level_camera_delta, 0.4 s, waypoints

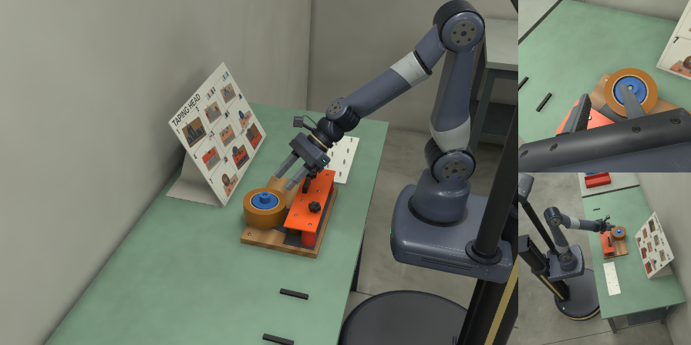R 58 827 1131, -67 68 -30, -44 -3 90, 46. Base. Camera 997, -1 58 81, 100 1 0

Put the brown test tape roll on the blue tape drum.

R536457516500500500523 B500500500
